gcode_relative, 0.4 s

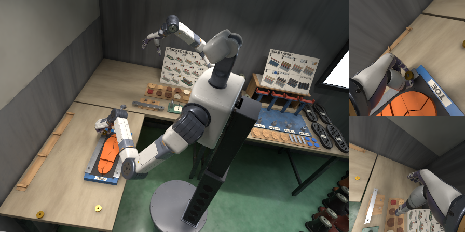R 538 -317 432, 0 0 -100, 100 0 0, 96, tips 15 -12 123, 21 106 124, 4 106 125, -13 107 122, -28 104 102. L 577 116 50, 0 0 -100, -98 -20 0, 14, tips 15 -25 125, 15 -65 125, 7 -44 65, -10 -41 57, -21 -40 52. Camera -39 786 1066, 22 -70 -68, -89 -43 16

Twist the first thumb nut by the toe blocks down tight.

T2 G91 G1 X-0.3 Y0.3 Z-0.2 A0.0 B0.0 C-4.3 S0.0
T2 M100 (middle) 0.1 -1.0 -1.5
T2 M100 (ring) -0.7 -2.4 -1.8
T2 M100 (little) -0.5 -1.3 -1.0
